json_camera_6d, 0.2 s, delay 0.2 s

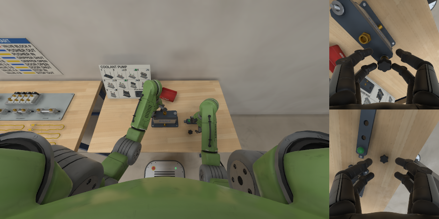R 220 113 759, 0 50 87, 35 81 -47, 48, tips 18 -32 146, 18 32 147, -18 32 147, -18 -32 147. L -60 19 759, 0 49 87, -64 67 -38, 48, tips 18 32 146, 18 -32 146, -18 -24 145, -18 25 145. Base. Head 0 60. Camera 858, 0 -50 -87
{"right": {"position": [0.220, 0.113, 0.759], "rotation": [0.938, -0.303, 0.170, 0.348, 0.814, -0.466], "gripper": 0.048, "thumb": [0.018, -0.032, 0.146], "index": [0.018, 0.032, 0.147], "middle": [-0.018, 0.032, 0.147], "ring": [-0.018, -0.032, 0.147]}, "left": {"position": [-0.060, 0.019, 0.759], "rotation": [0.768, 0.559, -0.313, -0.640, 0.669, -0.377], "gripper": 0.048, "thumb": [0.018, 0.032, 0.146], "index": [0.018, -0.032, 0.146], "middle": [-0.018, -0.024, 0.145], "ring": [-0.018, 0.025, 0.145]}, "base": [0.000, 0.000, 0.000], "head": [-0.001, 1.046]}

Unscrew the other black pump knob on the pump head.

{"right": {"position": [0.220, 0.112, 0.760], "rotation": [0.938, -0.303, 0.170, 0.348, 0.814, -0.466], "gripper": 0.048, "thumb": [0.018, -0.032, 0.147], "index": [0.018, 0.032, 0.147], "middle": [-0.018, 0.032, 0.147], "ring": [-0.018, -0.032, 0.147]}, "left": {"position": [-0.073, 0.023, 0.755], "rotation": [0.070, 0.867, -0.494, -0.998, 0.062, -0.034], "gripper": 0.048, "thumb": [0.018, 0.032, 0.146], "index": [0.018, -0.032, 0.146], "middle": [-0.018, -0.031, 0.146], "ring": [-0.018, 0.026, 0.146]}, "base": [0.000, 0.000, 0.000], "head": [0.000, 1.044]}
